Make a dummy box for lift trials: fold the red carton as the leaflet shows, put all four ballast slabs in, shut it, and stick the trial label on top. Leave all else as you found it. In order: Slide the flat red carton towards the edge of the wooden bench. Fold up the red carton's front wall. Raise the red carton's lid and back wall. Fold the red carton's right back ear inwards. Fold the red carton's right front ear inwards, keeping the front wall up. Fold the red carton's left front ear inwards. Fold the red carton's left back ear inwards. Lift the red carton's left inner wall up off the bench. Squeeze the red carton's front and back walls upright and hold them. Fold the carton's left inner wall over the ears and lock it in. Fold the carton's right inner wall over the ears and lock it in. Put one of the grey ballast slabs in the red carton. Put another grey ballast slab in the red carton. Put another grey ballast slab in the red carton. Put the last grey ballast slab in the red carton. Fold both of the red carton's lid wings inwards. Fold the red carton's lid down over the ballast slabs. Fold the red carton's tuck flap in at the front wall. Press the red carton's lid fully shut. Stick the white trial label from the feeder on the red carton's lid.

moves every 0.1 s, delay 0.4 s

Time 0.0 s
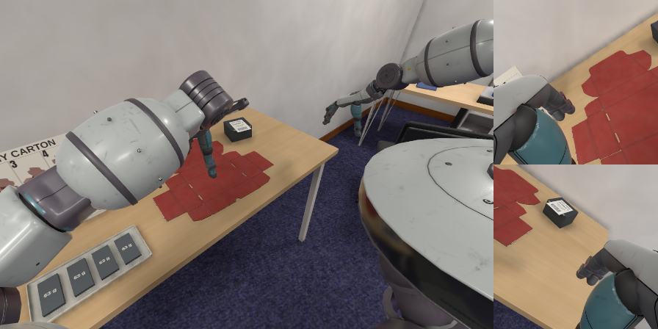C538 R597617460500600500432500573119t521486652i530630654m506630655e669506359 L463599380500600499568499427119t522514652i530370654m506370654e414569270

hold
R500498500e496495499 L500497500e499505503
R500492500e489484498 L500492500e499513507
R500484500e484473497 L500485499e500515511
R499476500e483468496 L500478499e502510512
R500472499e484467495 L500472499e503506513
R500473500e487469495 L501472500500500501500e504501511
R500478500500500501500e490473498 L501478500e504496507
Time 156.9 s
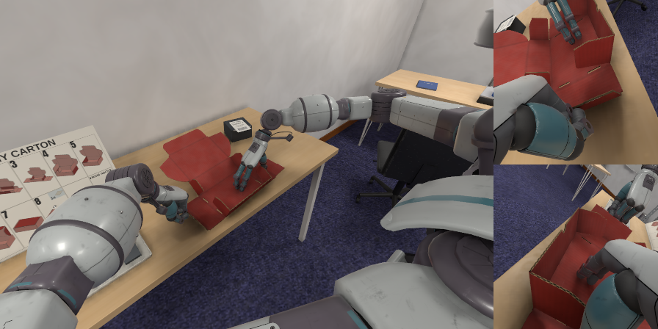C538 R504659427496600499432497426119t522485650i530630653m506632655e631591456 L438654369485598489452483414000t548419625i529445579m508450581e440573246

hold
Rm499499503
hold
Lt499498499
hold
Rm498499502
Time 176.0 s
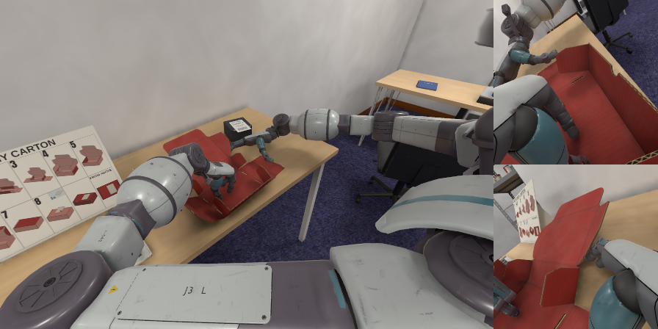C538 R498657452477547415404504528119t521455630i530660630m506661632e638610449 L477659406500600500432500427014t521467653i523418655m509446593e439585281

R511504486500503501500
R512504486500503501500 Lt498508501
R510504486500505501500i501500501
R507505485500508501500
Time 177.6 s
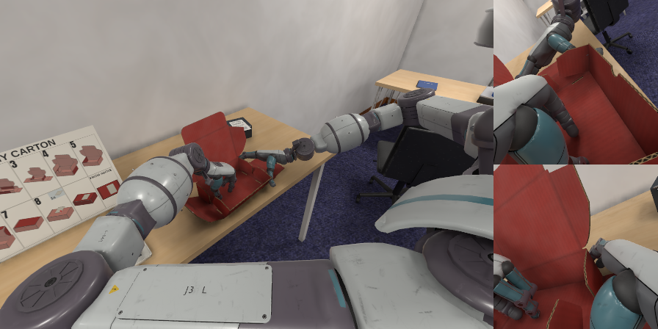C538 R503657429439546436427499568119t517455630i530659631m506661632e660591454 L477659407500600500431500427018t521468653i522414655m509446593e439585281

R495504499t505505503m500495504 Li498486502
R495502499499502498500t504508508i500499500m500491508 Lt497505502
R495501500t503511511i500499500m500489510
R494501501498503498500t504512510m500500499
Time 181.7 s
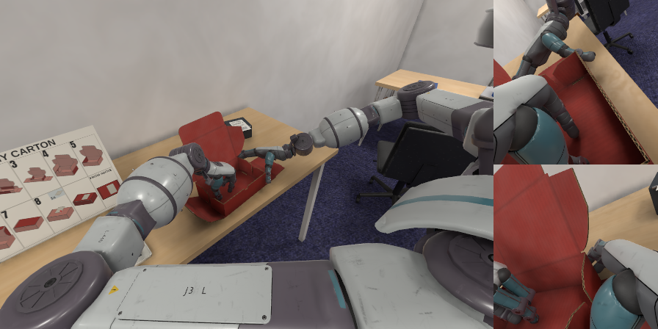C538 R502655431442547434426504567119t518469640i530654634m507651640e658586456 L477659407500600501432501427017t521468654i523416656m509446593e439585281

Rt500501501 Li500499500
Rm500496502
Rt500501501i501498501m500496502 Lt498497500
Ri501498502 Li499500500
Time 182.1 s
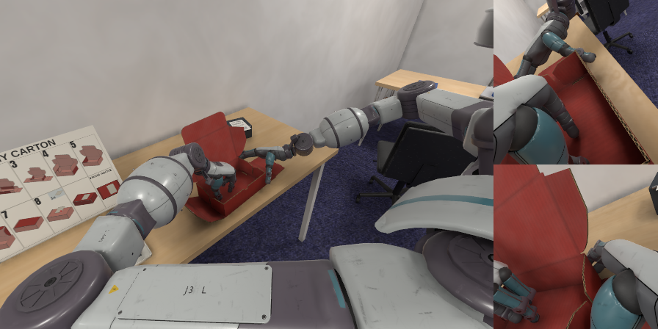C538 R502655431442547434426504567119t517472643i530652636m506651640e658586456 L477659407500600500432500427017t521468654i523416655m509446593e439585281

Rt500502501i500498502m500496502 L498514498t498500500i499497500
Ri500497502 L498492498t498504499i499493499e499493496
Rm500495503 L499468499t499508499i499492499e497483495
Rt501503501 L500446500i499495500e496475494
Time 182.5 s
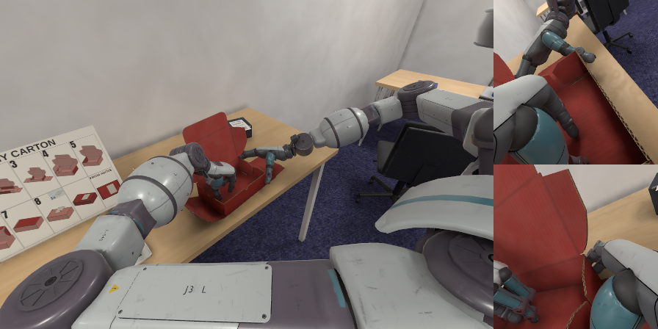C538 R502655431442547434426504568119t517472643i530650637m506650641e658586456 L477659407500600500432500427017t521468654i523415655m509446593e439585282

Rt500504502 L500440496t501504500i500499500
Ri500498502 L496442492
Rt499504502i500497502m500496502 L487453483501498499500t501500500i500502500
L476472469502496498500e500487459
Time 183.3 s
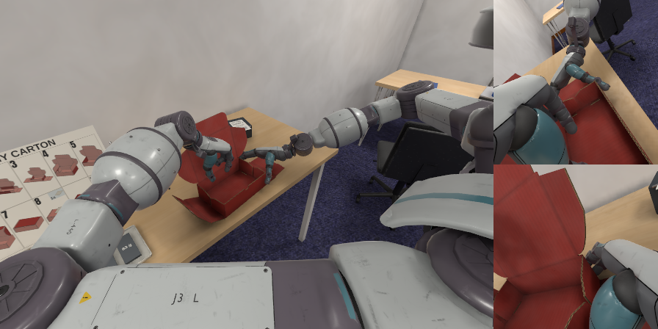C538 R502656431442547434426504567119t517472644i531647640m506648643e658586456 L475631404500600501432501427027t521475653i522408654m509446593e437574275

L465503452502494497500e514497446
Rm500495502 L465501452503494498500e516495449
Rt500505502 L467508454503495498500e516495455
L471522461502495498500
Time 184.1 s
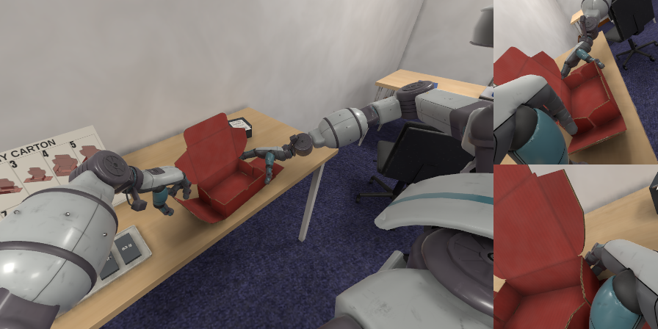C538 R502656431442547434426504567119t517473643i531646641m507646644e658586455 L445629364506599512446513417027t521475653i522409655m509446593e445570231

Rt501505502i499498501
hold
hold
Rt500504502i500498501
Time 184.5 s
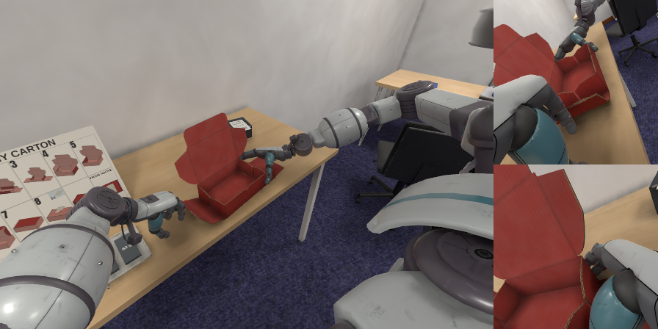C538 R502656431442547434426504567119t517472643i531645641m507646644e658586455 L442646359508599512449515415027t521475653i522409655m509446593e447573226

Ri500499501
L501499499
L502498498
Rm500496502
Rt501503501
Ri499499500
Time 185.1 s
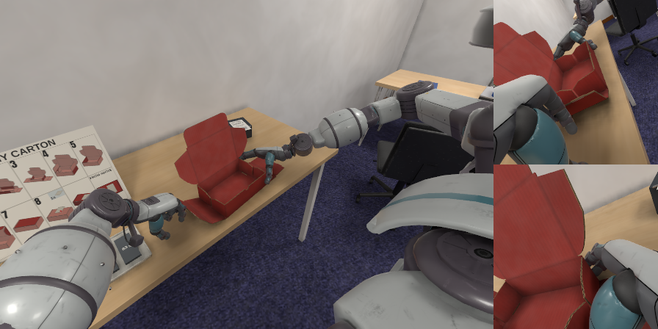C538 R502656431442547434426504567119t518472643i531646641m506646644e658586455 L442647359507599512449514415027t521475653i522409655m509446593e447573226

hold
Ri499500499 L503501502501501500500
Ri500501500 L513502510504501498500
L523502517506501496500
Rt499503502i500499501 L523494518508501495500
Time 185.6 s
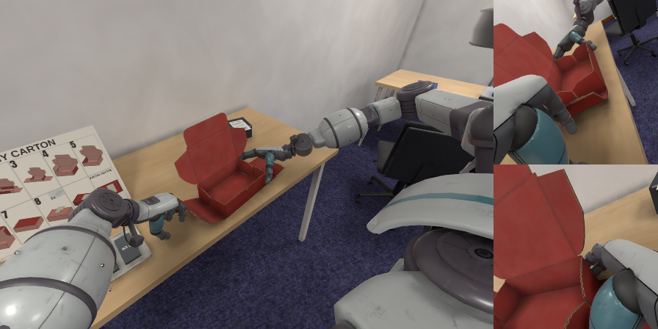C538 R502656431442547434426504567119t519472643i531646641m507646645e658586455 L442647359507599512449514415027t521475653i522409655m509446593e447573226

Rt500505502i499501499 L516486515508501495500e499499502
Rt501504502 L510485512507500496500
L509490510506500497500
L509493509505500497500
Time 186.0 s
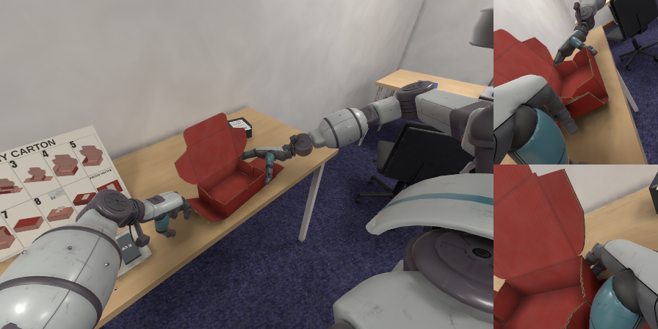C538 R502656431442547434426504567119t519472643i531647641m507646645e658586455 L447647363510598516448519417027t521475653i522409655m509446593e447574227

Rt500505502 L508493509504500497500
Ri500499501 L508493510504500497500
L509495511505500498500
Rt499506503 L510496511505500498500
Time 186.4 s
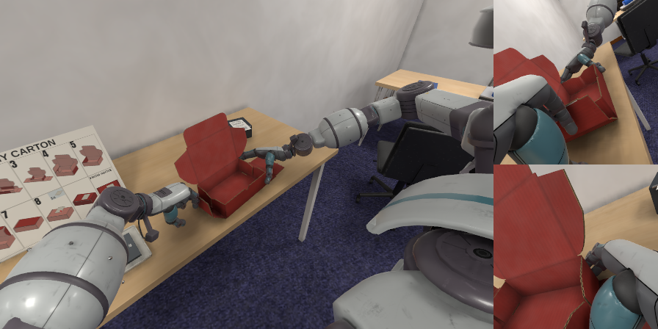C538 R502656431442547434426504567119t519472643i530648640m507646645e658586455 L452642368515596525449529419027t521475653i522409655m509446593e446574227

L509497511504500497500
L510497511504500497500
Rt500505502 L510498512504500497500i500499500
L510499512505500498500
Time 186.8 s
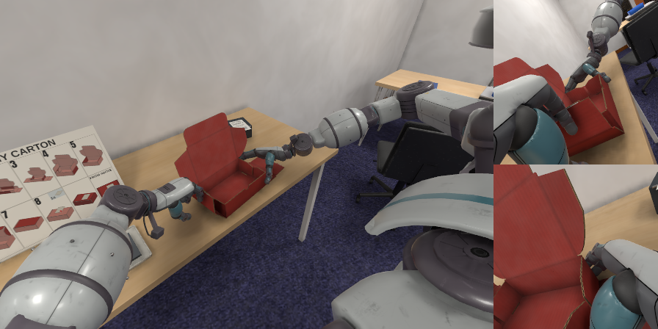C538 R502656431442547434426504567119t519473643i530648640m507646645e658586455 L456639372519593530451536421026t521475653i522410655m509446593e446575228

L510500512505500498500
Rt499503501i501499500 L510501512505500497500
L511502512504500497500i499498500
Rt499502501 L511503512504500497500e498505508
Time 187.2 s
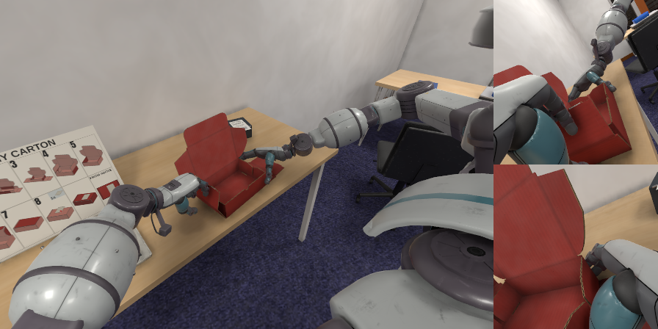C538 R502656431442547434426504567119t518473643i530647641m507647645e658586455 L460638377522591536452542423026t521475653i522410655m509446593e446577230

L510503512504500498500
Rt500503502i500499501 L509505511504500498500
L510508511505500497500i499498500
L509509511505500497500
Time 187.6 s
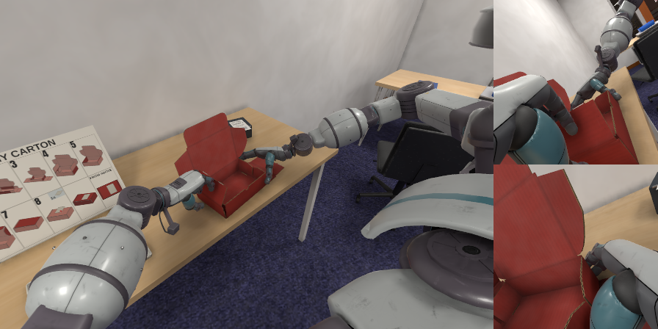C538 R502656431442547434426504567119t518473643i530647641m507647645e658586455 L465638381526587542454549426026t521475653i522410654m509446593e445580233

L508509510504500498500e502520506
L505509509502502499500e502521506
L502511507501503500500i500499501
Rt501503501 L499510506500504500500
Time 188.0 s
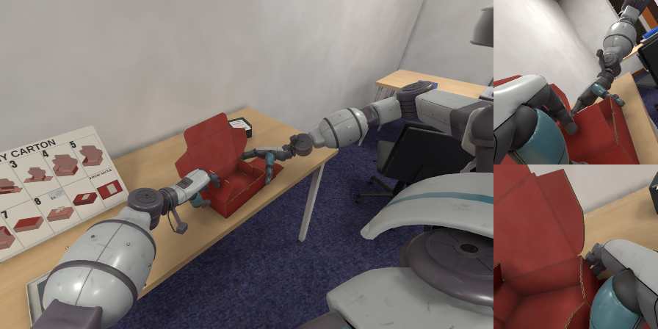C538 R502656431442547434426504567119t517472643i531647641m507647645e658587455 L469639387529583547456555429026t521475653i522410654m509446593e445584236

Rt502503501 L498510506500504500500
L497509505498503501500i500501500
Rt502502501 L497509505496503502500
Ri499500500 L497507505495503503500i500503499
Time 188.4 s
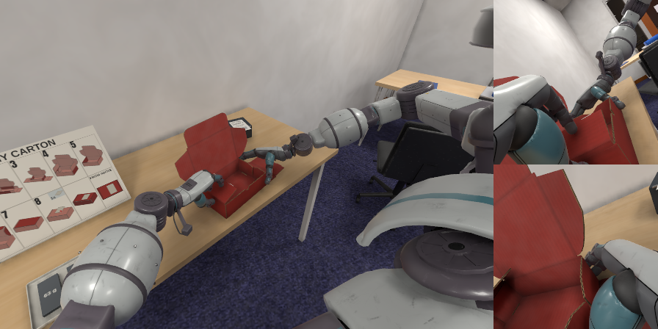C538 R502656431442547434426504567119t517472643i530646641m507646645e658587455 L472643390532581549455559433027t521475653i522408655m509446593e445591239

L497508505495504504500
L495509504493504505500
L493511503492504507500
Ri501501500 L493509502491504507500t500495500i500505500m500500499
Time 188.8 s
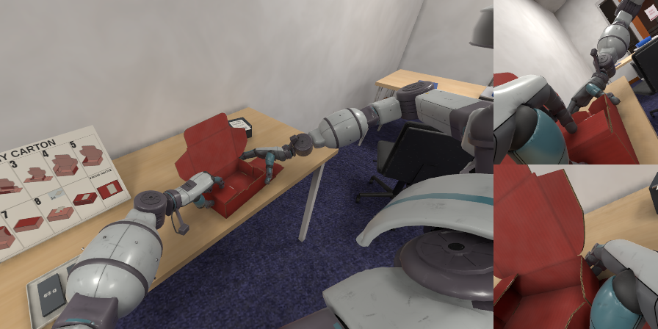C538 R502656431442547434426503567119t518472643i530647641m507647645e658587455 L471646392534582546451557434028t521475653i522407655m509446593e444593243

Ri500502499 L495507500492503506500i500506499m500500496
L496506500493502506500t500495499
Rt501503501 L497506500492502506500t500503500i500498500m500500502
L500504503491501508500m500499504
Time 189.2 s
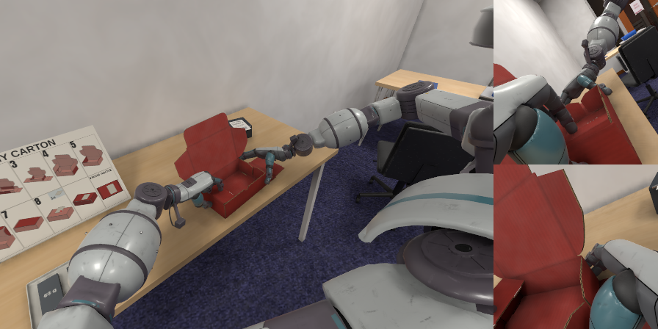C538 R502656431442547434426503568119t519472643i530647641m507646645e658587455 L469650393530588537444548433027t521475653i522409655m509446593e443592249

L503502506489501509500t500504501i499495501
Rt500503502 L505501508488501510500m500499505
Rt500504502 L506500508488501510500
L506499508488501510500m500500504
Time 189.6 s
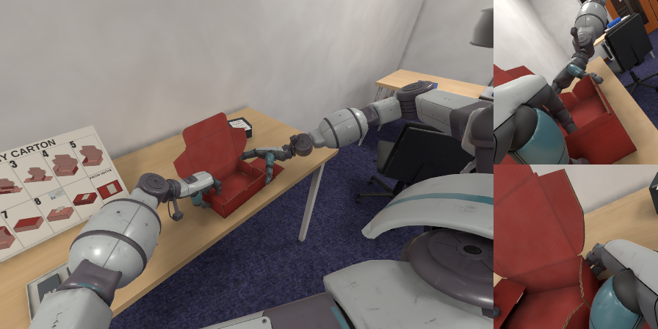C538 R502656431442547434426504567119t519472643i530649640m507646645e658586455 L468652393524593527438536431021t521471652i522413654m509446588e441589253

Rt499505502i500499500 L505497506489501509500i500501500m500501500
Rt499506502 L503497504i500502500
Rt499506503 L501498502498500502500m500500498
Rt499506503i501497502 Li500502500
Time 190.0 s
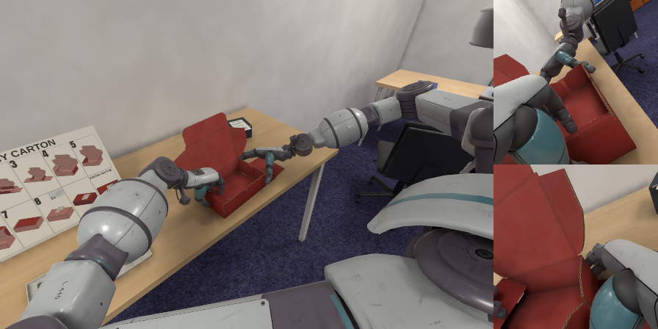C538 R502656431442547434426504567119t519472643i530649640m507646645e658586455 L468652394513598514433519428028t521475653i522407655m509445593e439584261

Rt498506503
Rt499504502m500497501 L499501500t501493499i501507499
Rt500501500i500501499m500499500 L498501499501500499500t501482497i502517497m500500497
Rt500499499i499502498m500501499 L497501497502500498500t502471493i504527493m500501496
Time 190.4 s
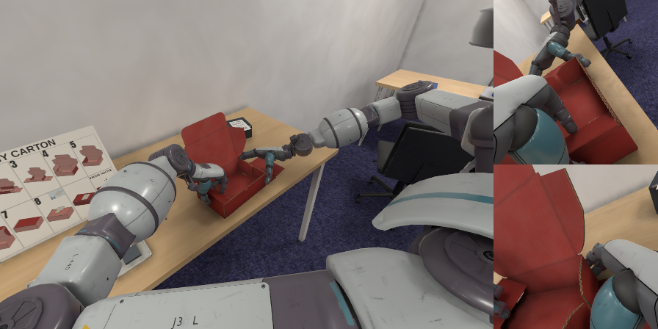C538 R502656431442547434426504567119t519472643i530648640m507646645e658586455 L470651396503600503432504427029t521476654i522408655m509446594e438581267

Ri499502498 L496501496503500497500t502470492i504525493
L497501496504501497500t502472492i503520494m500500496
Rt501500500 L498501497504501497500t502478493m500500496
L497502497503500497500i503518494m500500496
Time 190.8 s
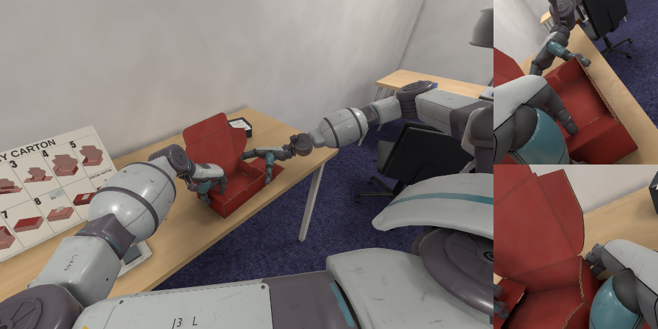C538 R502656431442547434426504567119t518472643i530647641m507646645e658586455 L469651396503600503431505427024t522474653i522413654m509445592e438581267

L497502497503500497500t503479493i504520493m500500496
Rt501501501i500500501m500499501 L496501496503501497500t503479493i504521493m500500496
Ri500499502 L497501496503501497500t503479493i504522492m500500496e501501493
Ri500498502 L497502496503501497500t502479493i503524491m500500496e501501494
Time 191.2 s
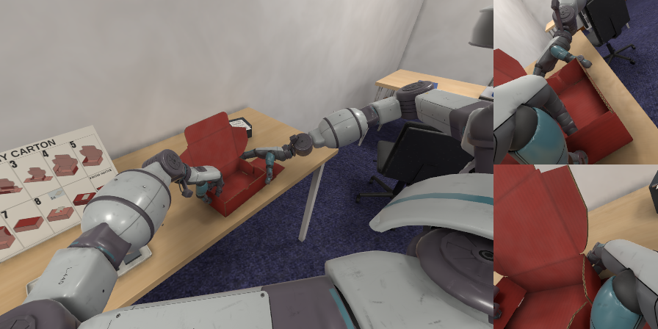C538 R502656431442547433426504567119t518471642i530649639m507648644e658586455 L468652394507599508431511428004t522459651i524424653m509446587e439583263

Rt501502501i500497502m500499500
Ri500497502 L499501499501500499500i503525491m500499498
Rt500502501m500499500
Ri500497502
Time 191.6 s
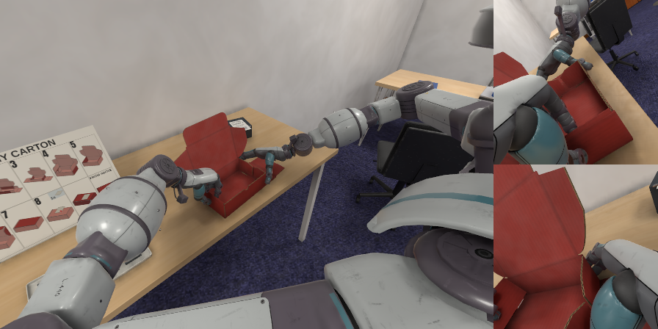C538 R502656431442547434426504567119t519470642i530649640m507648644e658586455 L467652393512599512432517429002t523457651i525423653m509446582e439584260

hold
Rt500502501
Ri500497501
hold
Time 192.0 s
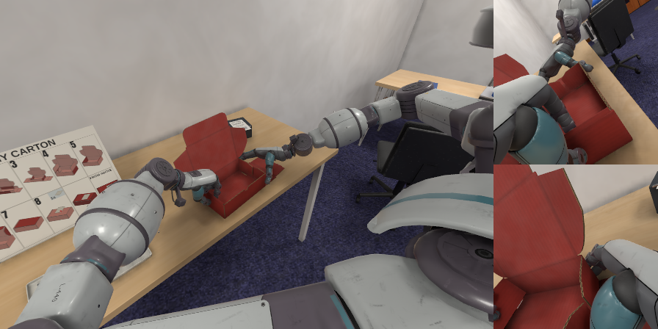C538 R502656431442547434426504567119t519471642i530646642m507647644e658586455 L467652393513598514432519429002t522457651i524424654m509445579e439584259

Ri500497501 Lt504480493
hold
R500500499i500497502m500501500
R502499498
Ri500496502
R501499499500499500500
Rt499502500m500499500
hold
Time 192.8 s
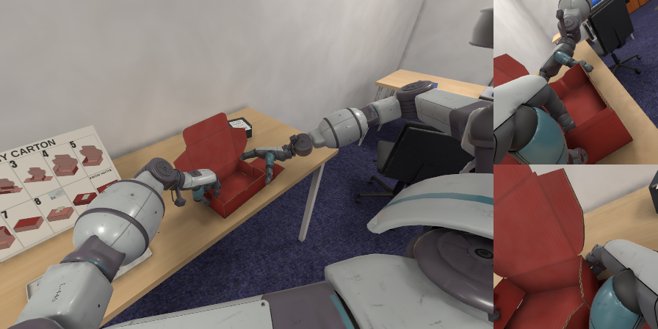C538 R502656431442547434426504567119t519471643i530646642m507647644e658586455 L466652393513598514432519430002t522457651i524424654m509445579e439584259

hold
Ri501497501 L500503500
L500505500
L500507500
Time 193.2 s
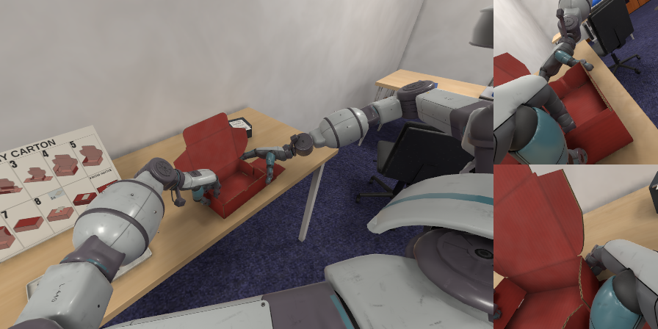C538 R503656431442547433426504567119t519472642i529645643m507647644e659586455 L466652392513598514432519430002t522457651i524424654m509445579e439584259

L500509501
Ri501496502 L500511501
Rt500502501 L500513501t505481494
L501515501t502480493i504523491
